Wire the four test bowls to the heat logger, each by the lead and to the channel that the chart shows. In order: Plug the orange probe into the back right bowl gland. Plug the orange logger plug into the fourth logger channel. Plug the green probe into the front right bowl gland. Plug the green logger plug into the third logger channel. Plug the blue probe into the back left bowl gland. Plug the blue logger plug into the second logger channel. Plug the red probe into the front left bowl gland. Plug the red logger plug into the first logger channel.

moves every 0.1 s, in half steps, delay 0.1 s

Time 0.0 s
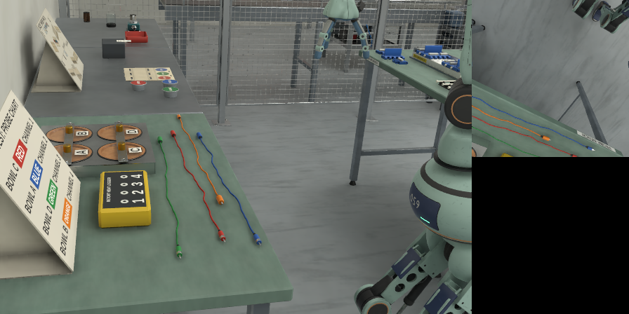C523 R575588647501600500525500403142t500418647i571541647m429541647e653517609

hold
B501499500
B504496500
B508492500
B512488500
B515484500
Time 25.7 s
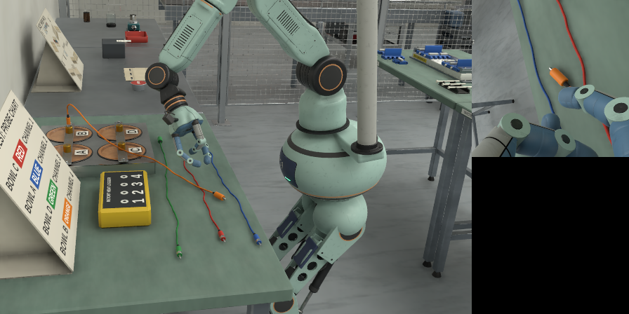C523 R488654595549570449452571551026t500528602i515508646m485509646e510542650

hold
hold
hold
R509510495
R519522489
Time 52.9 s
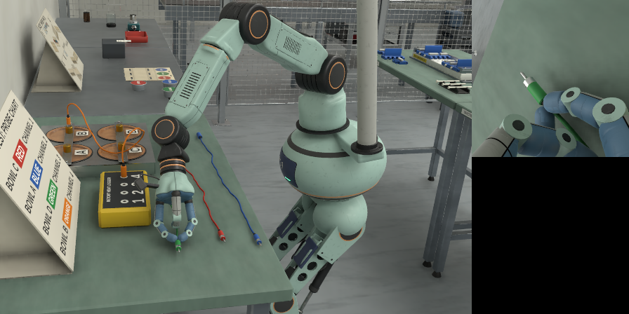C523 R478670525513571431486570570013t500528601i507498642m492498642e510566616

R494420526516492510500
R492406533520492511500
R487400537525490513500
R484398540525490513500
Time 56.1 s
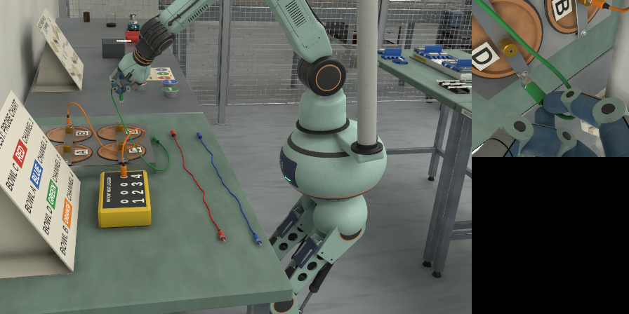C523 R420633669450576542441435547013t500528601i507498641m492498642e521532660

R495556515508496506500
R500538506
R501520502
R500508500
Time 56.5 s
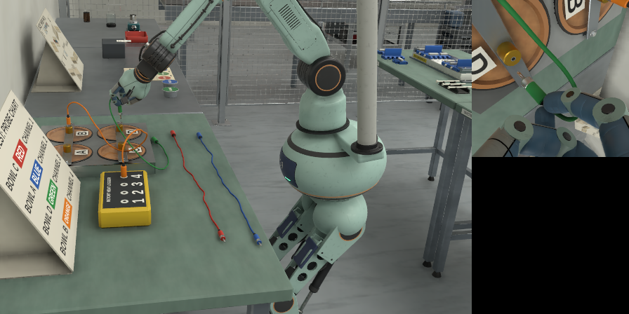C523 R419643672446572544442430542013t500528601i507498641m492498642e514536659

hold
hold
hold
hold
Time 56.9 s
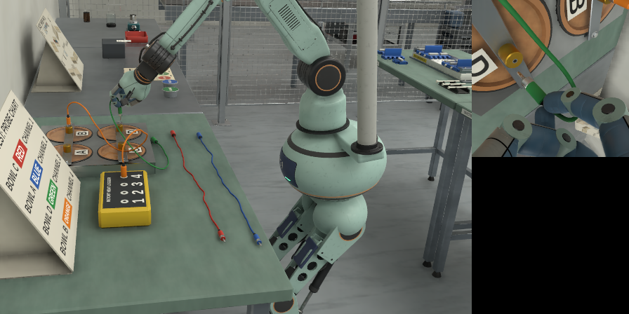C523 R419643672446572544442430542013t500528601i507498642m492498642e513537659

hold
hold
hold
R500504500504500505500
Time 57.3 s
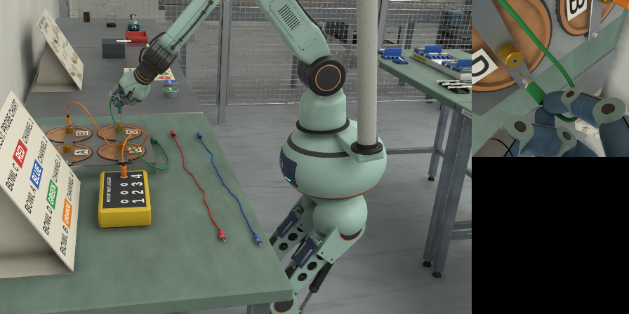C523 R419643672446572544442430542013t500528601i507498642m492498642e513537659

R500510497508500509500
R500512494509500511500
R500512494509500511500
R499510496
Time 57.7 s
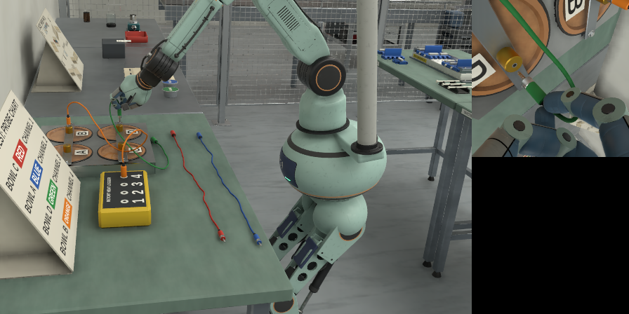C523 R419645672442566548446425538013t500528601i507498642m492498642e512538658

R499508498
R500506500
R500508500
R500508500
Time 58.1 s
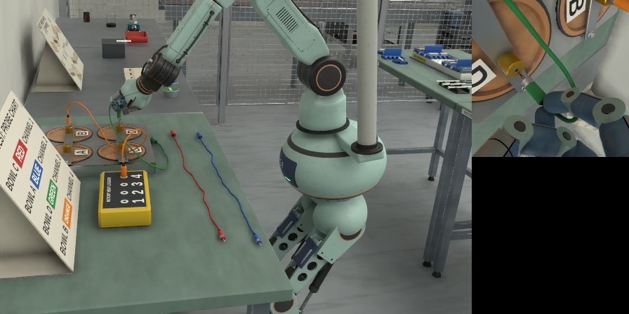C523 R419647672441564549448423537013t500528601i507498642m492498642e511540657

R500508500
R500510500
R500510500
R500498500
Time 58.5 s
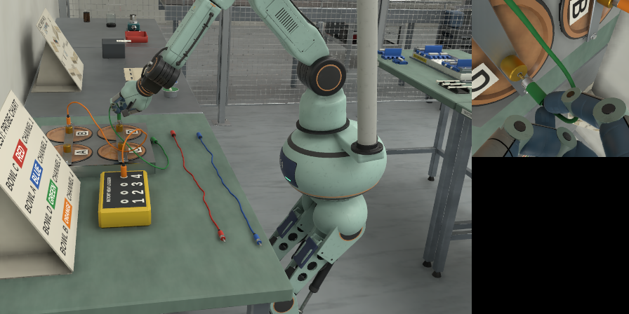C523 R419648671441564549448423537013t500528601i507499642m492499642e510540656

R500496500500500500500
hold
hold
hold
hold
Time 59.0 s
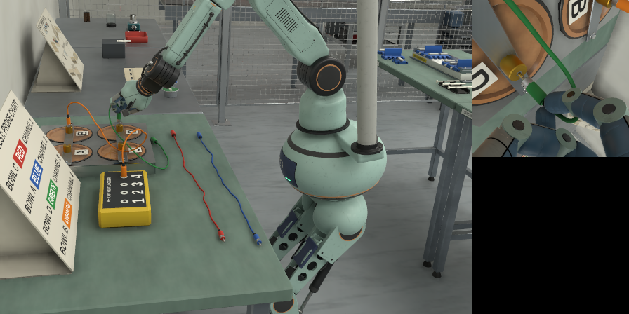C523 R419648671441564549448423537013t500528601i507499642m493499642e510540656

R500502500
R501506502500500503500
R503510500
R502512499
R502514499
